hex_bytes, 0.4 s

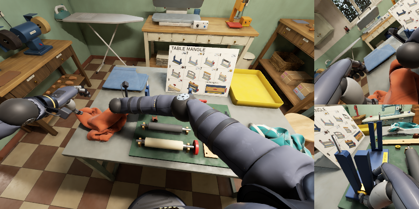R -55 559 497, 10 71 70, 99 1 -15, 12, tips 16 29 124, 15 66 125, 6 45 62, -10 43 56, -22 42 51. L -318 406 358, 5 94 34, -15 34 -93, 66, tips 15 -6 125, 21 -87 125, 4 -87 125, -12 -88 122, -27 -88 109. Base. Camera 614, 0 76 66, 100 0 0

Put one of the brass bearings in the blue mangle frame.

7F58037FD800800800D217EE7418287E58B38278008008008008008008008008008008008008008008004F6800800800800800800800800800800800800800800800800800800
